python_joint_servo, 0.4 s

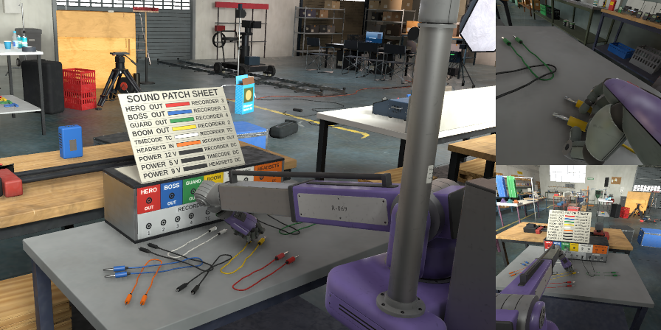R joints -12 77 267 -39 -100 161, 750 2 17, 30 -34 -89, -75 -66 0, 9, tips 17 28 104, 18 68 105, 6 36 87, -9 31 78, -18 32 70. Torso joints 654. Base. Camera -653 910 751, 81 -52 -28, -53 -85 4
arm.servo_j([-0.212, 1.348, 0.267, -0.673, -1.749, 2.804])
arm.gripper.move(0.009)
arm.move_thumb(0.017, 0.028, 0.104)
arm.move_index(0.018, 0.068, 0.105)
arm.move_middle(0.006, 0.036, 0.087)
arm.move_ring(-0.009, 0.031, 0.078)
arm.move_little(-0.018, 0.032, 0.070)
torso.move(0.654)
base.move(0.000, 0.000, 0.000)

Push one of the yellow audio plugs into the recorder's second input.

arm.servo_j([-0.215, 1.343, 0.264, -0.672, -1.745, 2.804])
arm.move_index(0.017, 0.067, 0.105)
